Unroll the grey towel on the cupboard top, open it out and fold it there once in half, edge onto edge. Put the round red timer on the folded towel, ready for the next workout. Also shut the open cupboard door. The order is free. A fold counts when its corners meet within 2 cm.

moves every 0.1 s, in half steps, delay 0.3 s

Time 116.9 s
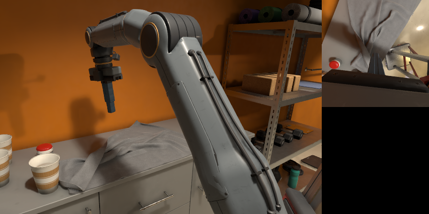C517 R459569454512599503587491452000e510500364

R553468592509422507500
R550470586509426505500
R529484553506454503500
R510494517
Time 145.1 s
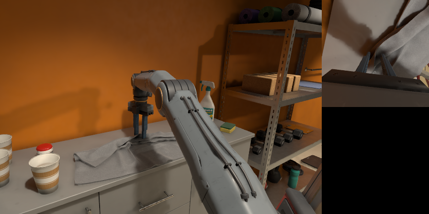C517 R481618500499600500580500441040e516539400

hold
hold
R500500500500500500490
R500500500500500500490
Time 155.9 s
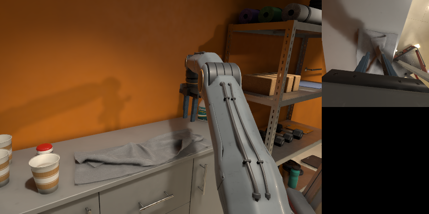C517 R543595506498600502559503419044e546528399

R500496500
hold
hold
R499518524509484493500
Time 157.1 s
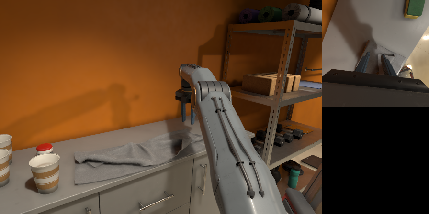C517 R545607524509598518582503443044e543540405

R500536502
R500516498
hold
hold
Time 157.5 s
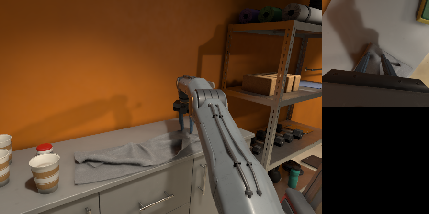C517 R544621528511597520587500451044e542548408

hold
R500500500500500500490
R500502500500500500490
R500502500500500500490
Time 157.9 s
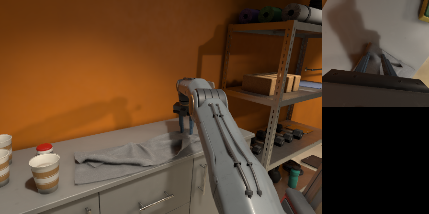C517 R544623528511597520587500450044e542547408

R500500500500500500490
R500500500500500500490
R500500500500500500490
R500500500500500500497
hold
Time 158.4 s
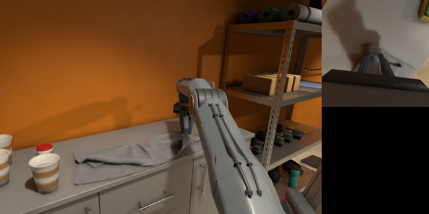C517 R544623528511597520587500450034e542547408

hold
hold
R500500500500500500490
R500500500500500500490
R500502500500500500494
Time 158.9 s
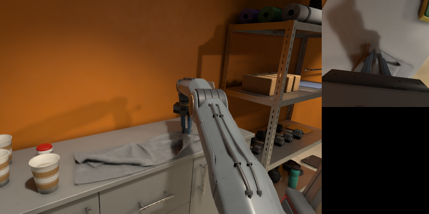C517 R544623528511597520587500450022e542547408

R500502500500500500494
R500500500500500500494
hold
hold
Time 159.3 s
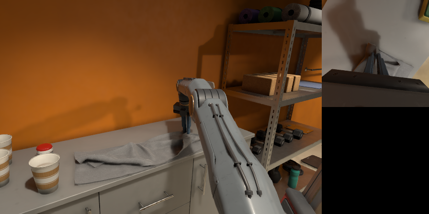C517 R544623528511597520587500450012e542547408

hold
R500502500500500500490
hold
hold
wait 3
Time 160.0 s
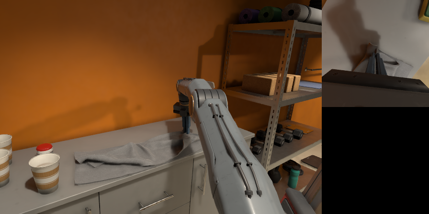C517 R544623527511597520587500450006e542547408

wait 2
R494474513509496495500
R486452528519492489500
R478456543523492489500
R477486554519492489500
R480516547513494492500
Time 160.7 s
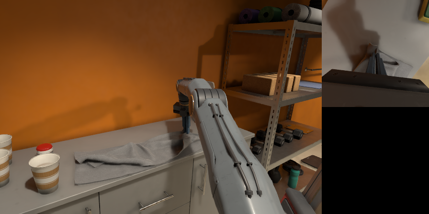C517 R544621529512597522587500451005e541546407

R486532532508498497500
R496526517
R499508506504498499500
R500498502
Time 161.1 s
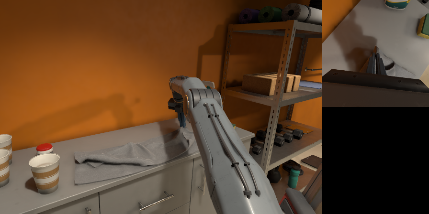C517 R539617538518592535590499456005e537548408

hold
hold
hold
R500500500500500500523
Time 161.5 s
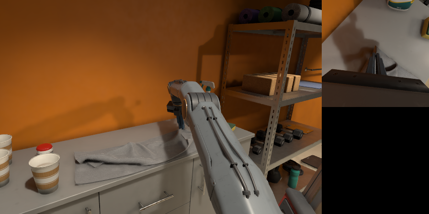C517 R539620540518591537590500457005e537550409

hold
hold
hold
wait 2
R500494498
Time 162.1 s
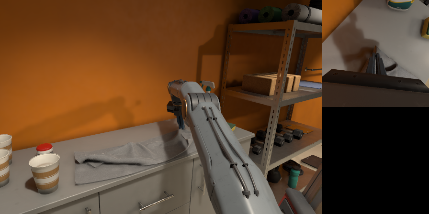C517 R539621540518591537590500457010e537551409

R497460490498500500500
R495424476496500503517
R493414450493500505500
R494424426487500506500
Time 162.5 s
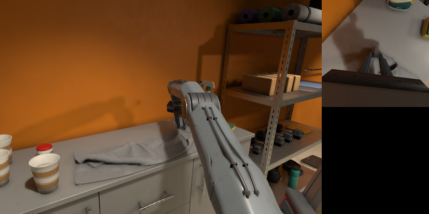C517 R539620540518591537590500457028e537550409

R494434410481500509500
R494444410481500509500
R496466440487500506500
R497488478
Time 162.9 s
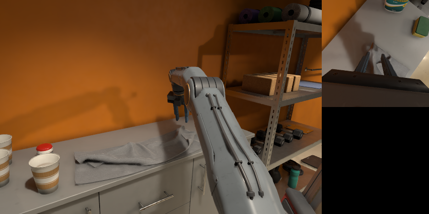C517 R537604531515593532590500457045e537535402

hold
hold
R504512501499534508495
R510522501498566518500
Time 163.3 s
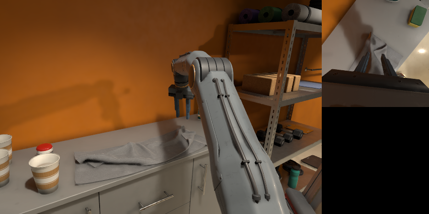C517 R536596518511596524590500457045e539523396

R512530500497578523500
R510526501499578522500
R508528503499578520500
R508530503499578520500
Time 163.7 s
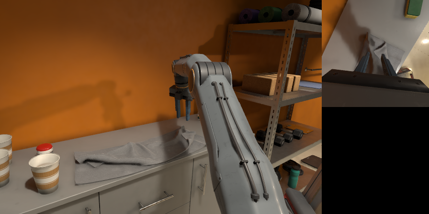C517 R537599518511597521577505437045e539527398

R508540503497578521500
R508548503496572519500
R505560503494548513500
R502566500493520505500
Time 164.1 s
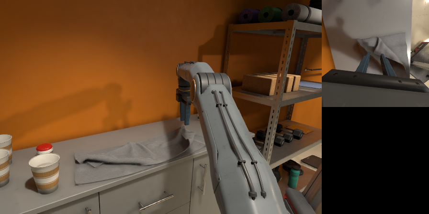C517 R540605519506599514527512405040e542535403

R500556500494506501500
R500532500498500500487
R499516494
R498506488500500500474
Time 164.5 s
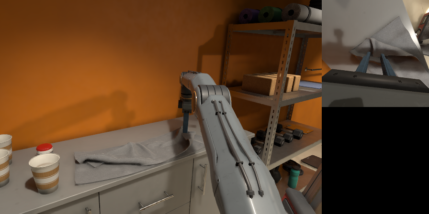C517 R541617519501600508490509401040e544545407

R498500486
R498504486500500500493
R498500486500500500493
R500502486
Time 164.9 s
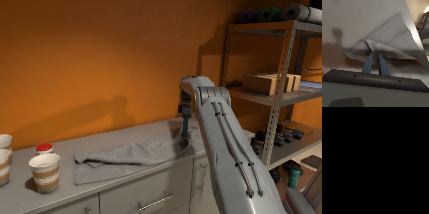C517 R540622518501600508490508401014e543544407

hold
hold
hold
hold
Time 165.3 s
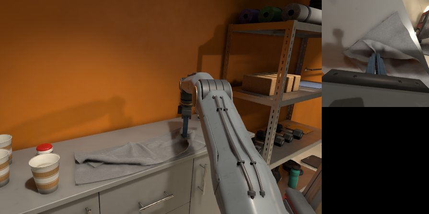C517 R540622515501600508490508401005e543539405

R505468495500474498500
R513436492501448494500
R523428489503430494500
R526448484503422495500
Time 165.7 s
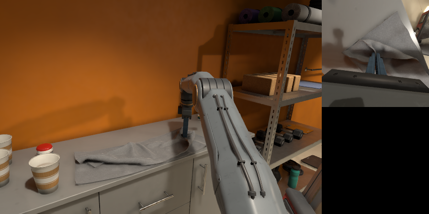C517 R540622515501600507490508401005e543538404

R532460482506418497500
R534472481508418497500
R536482481508418499500
R536488479508418501500
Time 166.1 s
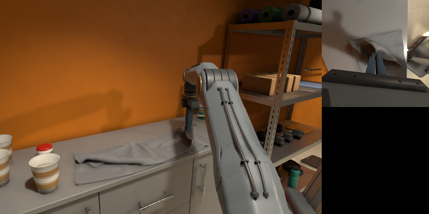C517 R545610512500600510537509407004e546529400

R537498479508418503495
R538508481509418505500
R540520480507418505500
R540526480505418507500
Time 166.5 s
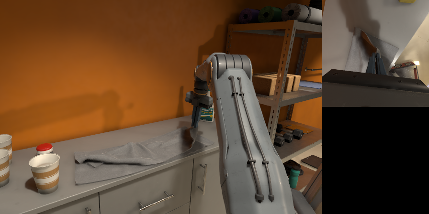C517 R552605508493599514583514446004e551520394

R537536479505422507500
R536540481505430507500
R528542484503444508500
R521544489503460506500
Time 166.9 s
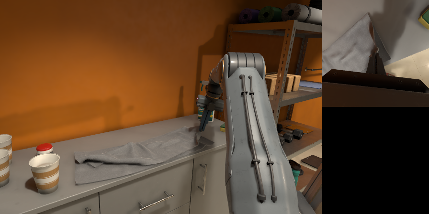C517 R560609504480597511598520504003e559520393

R509528493503478504500
R504510497
hold
R500500500
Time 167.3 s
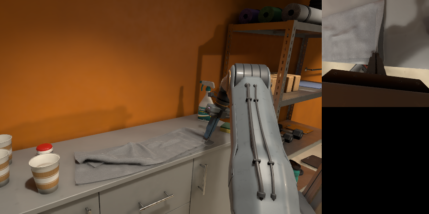C517 R567618501471596504586524545003e566527397

hold
hold
R509494493
R520490487
R522500487
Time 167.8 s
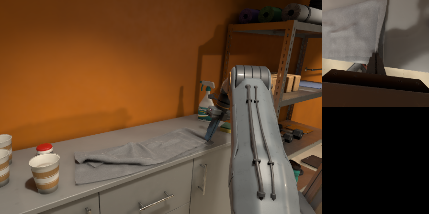C517 R567619500470595504585524547003e566528397

R519512489
R511510492
hold
hold
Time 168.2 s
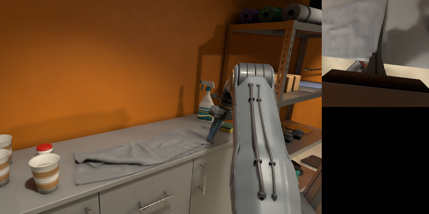C517 R570618498470595504585525547003e568526396

R500500500
hold
hold
hold
hold
